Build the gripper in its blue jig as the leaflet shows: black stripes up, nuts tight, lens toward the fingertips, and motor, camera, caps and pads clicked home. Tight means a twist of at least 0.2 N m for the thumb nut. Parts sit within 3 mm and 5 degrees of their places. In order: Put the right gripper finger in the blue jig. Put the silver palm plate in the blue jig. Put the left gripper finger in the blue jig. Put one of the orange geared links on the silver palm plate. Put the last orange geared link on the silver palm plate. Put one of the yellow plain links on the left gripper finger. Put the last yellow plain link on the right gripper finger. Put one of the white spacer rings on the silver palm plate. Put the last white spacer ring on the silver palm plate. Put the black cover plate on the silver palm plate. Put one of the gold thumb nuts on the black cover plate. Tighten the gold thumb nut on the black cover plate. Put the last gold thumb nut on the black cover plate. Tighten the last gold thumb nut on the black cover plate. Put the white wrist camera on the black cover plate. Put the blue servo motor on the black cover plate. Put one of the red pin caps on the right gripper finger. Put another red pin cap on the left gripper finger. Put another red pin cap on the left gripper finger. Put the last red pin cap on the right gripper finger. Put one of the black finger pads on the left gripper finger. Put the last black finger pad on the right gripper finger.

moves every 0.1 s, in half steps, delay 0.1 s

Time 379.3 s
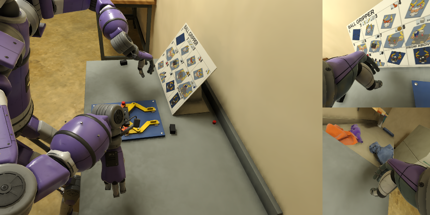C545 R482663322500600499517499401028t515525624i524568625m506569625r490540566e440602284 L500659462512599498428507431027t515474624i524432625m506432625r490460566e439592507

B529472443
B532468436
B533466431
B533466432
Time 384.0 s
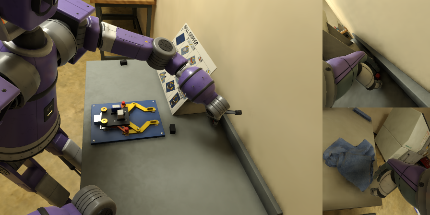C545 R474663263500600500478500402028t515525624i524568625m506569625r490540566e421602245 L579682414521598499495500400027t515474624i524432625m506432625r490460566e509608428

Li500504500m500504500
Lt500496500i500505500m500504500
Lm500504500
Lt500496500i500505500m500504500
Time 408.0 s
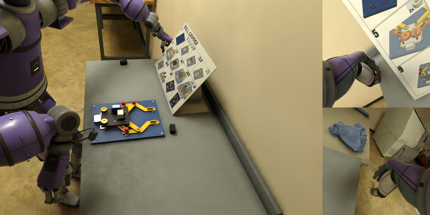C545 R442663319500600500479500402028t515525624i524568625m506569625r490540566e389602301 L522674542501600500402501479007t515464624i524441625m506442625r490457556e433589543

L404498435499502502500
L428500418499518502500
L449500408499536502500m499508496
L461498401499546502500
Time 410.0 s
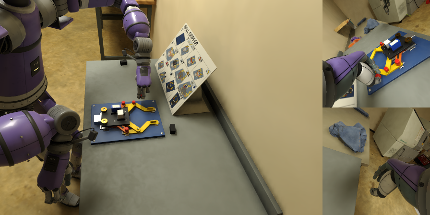C545 R442663319499600500479500402028t515525624i524568625m506569625r490540566e389602301 L491670432499600500491500600007t515464624i523442625m506443625r490457556e466591515

L505498392500554500500e555522393
L504500390500554500500e546528386
L501502395498550499500e534528385
L499502405498546499500e525526391
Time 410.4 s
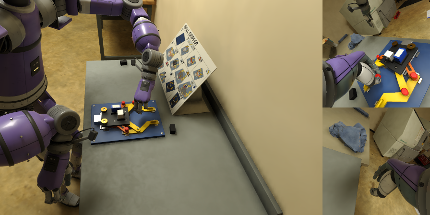C545 R442663319500600500479500402028t515525624i524568625m506569625r490540566e389602301 L492670408499600500532500595007t515464624i523442625m506443625r490457556e477597490

L501502423498536499500e512520407
L499510451498524499500
L501514474499512497500
L500514493501504498500
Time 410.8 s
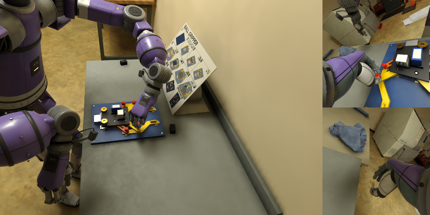C545 R442663319500600500479500402028t515525624i524568625m506569625r490540566e389602301 L492671393499600499554501584007t515464624i523442625m506443625r490457556e479601475

L499504497
hold
hold
hold
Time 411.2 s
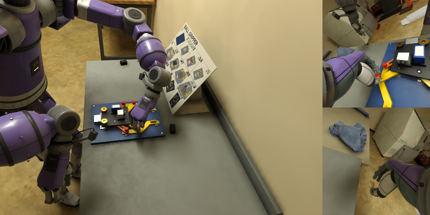C545 R442663319500600500479500402028t515525624i524568625m506569625r490540566e389602301 L492672393500600500555500584007t515464624i523442625m506443625r490457556e479601474

L501502503
L499504502
L499506502
L500506500
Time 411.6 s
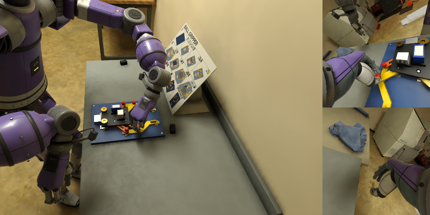C545 R442663319500600500479500402028t515525624i524568625m506569625r490540566e389602301 L492673393500600500554500584007t515464624i523442625m506443625r490457556e479602474

L501506498
L501506498
L500508500
L499510502
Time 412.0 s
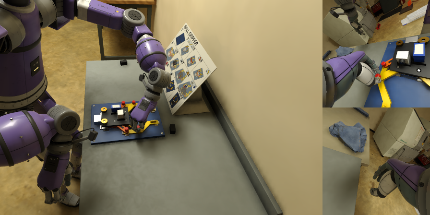C545 R442663319500600500479500402028t515525624i524568625m506569625r490540566e389602301 L492674393500600500554500584007t515464624i523442625m506443625r490457556e478603474

hold
L500502500
hold
hold
hold
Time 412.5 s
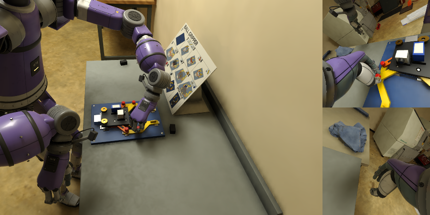C545 R442663319500600500479500402028t515525624i524568625m506569625r490540566e389602301 L492675393500600500554500584007t515464624i523442625m506443625r490457556e478603474

Lt501479492i498511496m500510496
Lt501477490m500511495
L500508500
L499514502i498511496m499511495
L499516502
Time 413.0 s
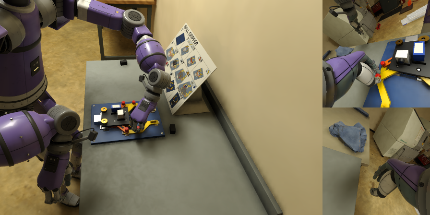C545 R442663319500600500479500402028t515525624i524568625m506569625r490540566e389602301 L492675393500600500554500584006t515464624i524442625m507443625r490457556e478604474

L499516502500500500500
L499516502
L499516502
hold
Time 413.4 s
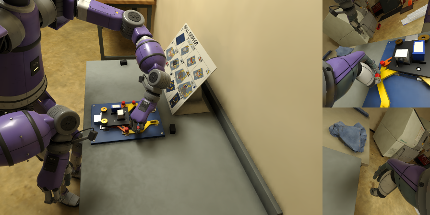C545 R442663319500600500479500402028t515525624i524568625m506569625r490540566e389602301 L492676393500600499554501584006t515464624i524443625m506443625r490457556e478604474

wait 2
L499508502t503477491m499510496
L498500503
L499498504
L501496503
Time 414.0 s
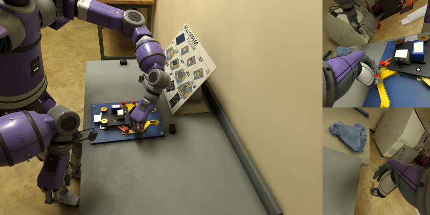C545 R442664319499600500479500402028t515525624i524568625m506569625r490540566e389602301 L492675393500600499554501584006t515464624i524442625m506443625r490457556e478604475

hold
hold
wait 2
Li498512495m500511495
hold
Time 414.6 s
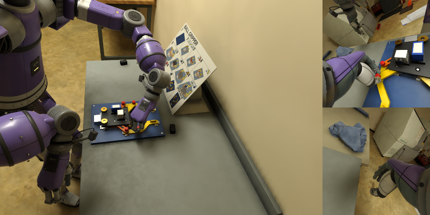C545 R442663319500600500479500402028t515525624i524568625m506569625r490540566e389602301 L492675393500600499554500584006t515464624i524442625m506443625r490457556e478604475

hold
L500502500t501488497i498506498m499506498
L500506500t499500500i499500500m499500500
Lt500501500i499499500m500499500
L502502501t500501499i500498500m500498500
